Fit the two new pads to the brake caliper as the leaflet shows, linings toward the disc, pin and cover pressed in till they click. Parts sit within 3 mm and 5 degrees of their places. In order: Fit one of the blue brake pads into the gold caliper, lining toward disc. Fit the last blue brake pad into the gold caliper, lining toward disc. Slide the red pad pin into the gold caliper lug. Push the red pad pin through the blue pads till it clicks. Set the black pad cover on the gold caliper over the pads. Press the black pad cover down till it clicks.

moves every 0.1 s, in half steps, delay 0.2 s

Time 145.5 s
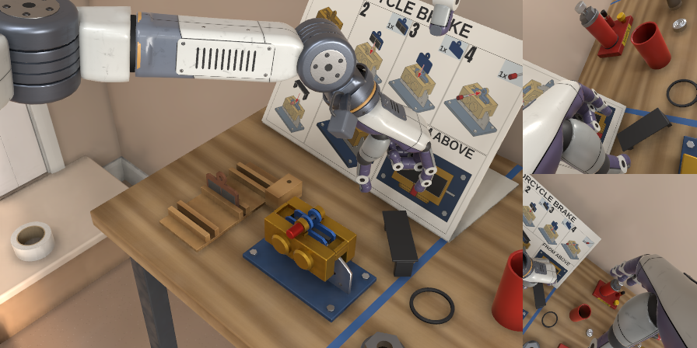C540 R544559377500600500567500574096t515488623i521606624m504606625r487607622l472604602e552546287 L542644412500600502400500501038t515490624i515417626m506457574r490460566l478461559e438582398

L509528503
L508524504
L506522501
L504514499
L503506501
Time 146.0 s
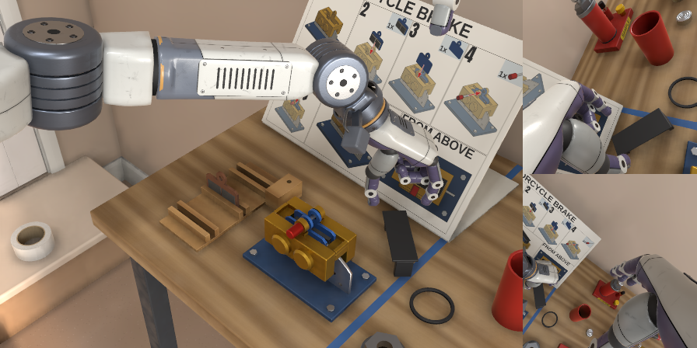C540 R544559377500600500567500574096t515488623i521606624m504606625r487607622l472604602e552546287 L545651413500600500400500500038t515490624i515417626m506457574r490460566l478461559e444587393

hold
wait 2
Li500499500m500500501
Lt500505501i502493501m500499512
Lt500513501i505489501m499489532
Lt500519499i506482499m499460546
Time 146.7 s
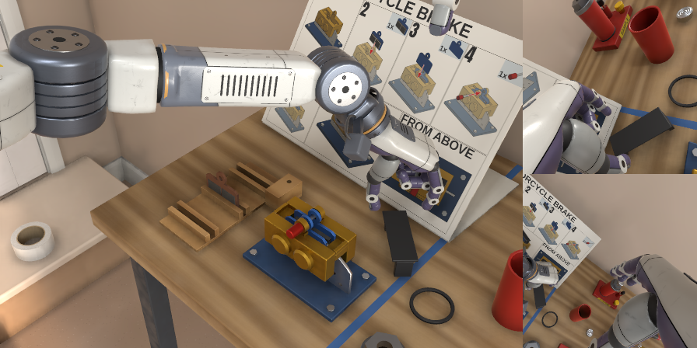C540 R544559377500600500567500574096t515488623i521606624m504606625r487607622l472604602e552546287 L545653413500600501400500500038t515490624i515417626m506457574r490460566l478461559e445588392

Lt500517498i506484498m501441536
Li504490498m501457516
Lm501475501
Lm500490500
Lm500494500
